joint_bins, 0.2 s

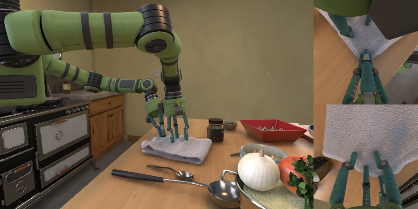R joints 98 23 -119 81 -86 69 140, 548 -146 35, 7 -11 -99, -99 -11 -6, 46. L joints 65 16 -75 69 95 -63 -23, 529 -64 28, -6 -61 -79, -90 -31 31, 5. Torso joints 808. Camera 121 -745 271, 48 86 -15, 87 -49 0

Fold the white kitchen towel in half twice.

126 130 129 120 129 128 118 114 128 128 128 128 128 128 128 19 128
